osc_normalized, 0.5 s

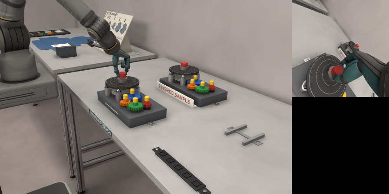R 410 -195 130, 0 0 -100, 98 20 0, 14, tips 13 20 105, 13 57 105, 5 37 55. Base. Camera -36 -1094 457, 48 78 -40, 85 -53 0

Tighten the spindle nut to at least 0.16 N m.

[0.000, 0.000, 0.000, 0.000, 0.000, 0.000, 0.48, -0.011, -0.113, 0.017, 0.001, 0.081, 0.011, 0.000, 0.007, -0.005, 0.000, 0.000, 0.000]
